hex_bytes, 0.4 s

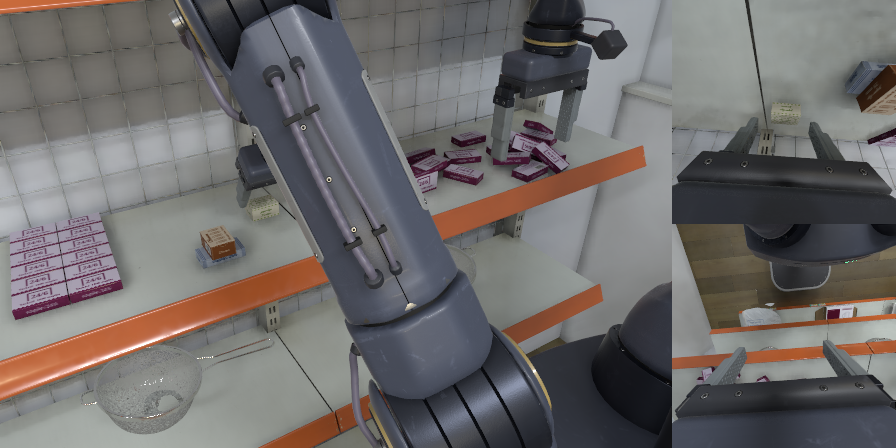R 261 291 693, 0 100 0, -87 0 -50, 110. L -115 402 765, -30 80 53, -87 0 -50, 72. Camera 1422, -1 52 86, 100 2 0

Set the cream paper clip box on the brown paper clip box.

8057FF7FE8008008000007EC80C90B800800800574
